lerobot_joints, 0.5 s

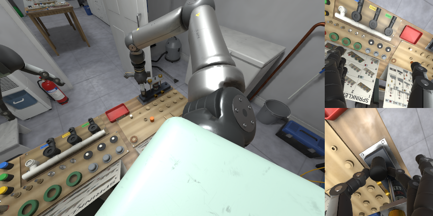R joints -54 123 30 92 -61 17 166, 513 -481 83, 0 0 -100, 69 -73 0, 30, tips 0 -26 145, 23 77 145, 0 22 146, -23 78 145. L joints 133 -14 -121 57 -83 57 -118, 557 -67 363, 0 0 -100, 0 -100 0, 126, tips 0 76 145, 23 -74 147, 0 -74 147, -23 -74 147. Torso joints 731. Camera 96 -66 622, 33 -52 -79, -84 -54 0
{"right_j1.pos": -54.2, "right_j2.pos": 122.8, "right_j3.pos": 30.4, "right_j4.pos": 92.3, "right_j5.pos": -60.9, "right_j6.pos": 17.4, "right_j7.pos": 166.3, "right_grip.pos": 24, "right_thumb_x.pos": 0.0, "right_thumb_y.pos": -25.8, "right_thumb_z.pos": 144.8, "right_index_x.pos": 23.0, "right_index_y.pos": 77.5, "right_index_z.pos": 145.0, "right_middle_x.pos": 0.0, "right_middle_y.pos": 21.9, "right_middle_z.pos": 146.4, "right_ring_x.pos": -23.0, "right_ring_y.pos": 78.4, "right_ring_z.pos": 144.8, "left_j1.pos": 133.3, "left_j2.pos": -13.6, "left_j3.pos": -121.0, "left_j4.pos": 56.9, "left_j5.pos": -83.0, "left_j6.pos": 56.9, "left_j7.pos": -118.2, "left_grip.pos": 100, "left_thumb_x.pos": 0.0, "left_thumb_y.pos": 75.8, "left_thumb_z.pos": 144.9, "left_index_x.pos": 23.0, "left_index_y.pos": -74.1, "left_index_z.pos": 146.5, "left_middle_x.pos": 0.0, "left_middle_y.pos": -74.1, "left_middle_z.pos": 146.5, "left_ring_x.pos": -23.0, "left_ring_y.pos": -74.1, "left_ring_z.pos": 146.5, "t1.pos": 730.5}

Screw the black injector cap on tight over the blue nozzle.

{"right_j1.pos": -54.1, "right_j2.pos": 122.7, "right_j3.pos": 30.5, "right_j4.pos": 92.2, "right_j5.pos": -61.0, "right_j6.pos": 17.4, "right_j7.pos": 166.7, "right_grip.pos": 33, "right_thumb_x.pos": 0.0, "right_thumb_y.pos": -31.5, "right_thumb_z.pos": 145.1, "right_index_x.pos": 23.0, "right_index_y.pos": 78.1, "right_index_z.pos": 144.8, "right_middle_x.pos": 0.0, "right_middle_y.pos": 27.2, "right_middle_z.pos": 146.7, "right_ring_x.pos": -23.0, "right_ring_y.pos": 78.6, "right_ring_z.pos": 145.1, "left_j1.pos": 133.3, "left_j2.pos": -13.6, "left_j3.pos": -121.0, "left_j4.pos": 56.9, "left_j5.pos": -83.0, "left_j6.pos": 56.9, "left_j7.pos": -118.2, "left_grip.pos": 100, "left_thumb_x.pos": 0.0, "left_thumb_y.pos": 75.8, "left_thumb_z.pos": 144.9, "left_index_x.pos": 23.0, "left_index_y.pos": -74.1, "left_index_z.pos": 146.5, "left_middle_x.pos": 0.0, "left_middle_y.pos": -74.1, "left_middle_z.pos": 146.5, "left_ring_x.pos": -23.0, "left_ring_y.pos": -74.1, "left_ring_z.pos": 146.5, "t1.pos": 730.5}
